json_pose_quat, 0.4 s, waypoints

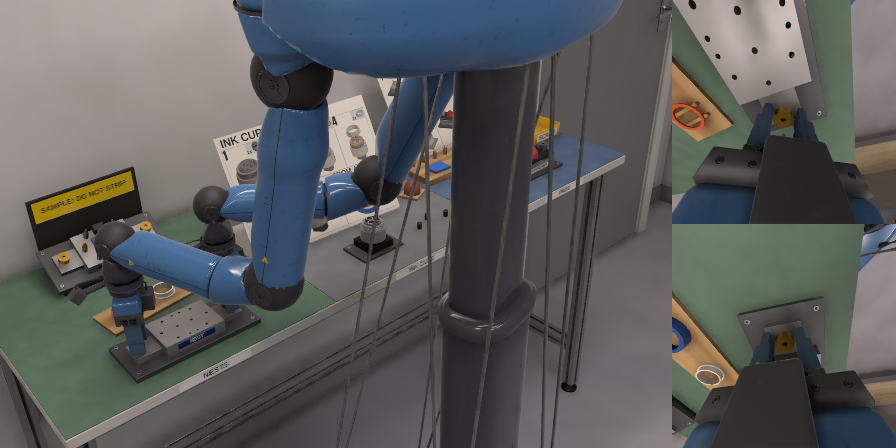R 413 127 43, 0 0 -100, -98 20 0, 33. L 448 323 43, 0 0 -100, -76 65 0, 33. Base. Camera -652 948 968, 58 -64 -50, -76 -65 -5
{"right": {"position": [0.413, 0.127, 0.043], "rotation": [0.001, 0.632, -0.775, -0.001], "gripper": 0.033}, "left": {"position": [0.448, 0.323, 0.043], "rotation": [0.001, 0.417, -0.909, 0.000], "gripper": 0.033}, "base": [0.000, 0.000, 0.000]}

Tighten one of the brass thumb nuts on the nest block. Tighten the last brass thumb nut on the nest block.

{"right": {"position": [0.412, 0.127, 0.043], "rotation": [0.001, 0.889, -0.457, -0.001]}, "left": {"position": [0.448, 0.323, 0.044], "rotation": [0.001, 0.743, -0.669, 0.000]}}
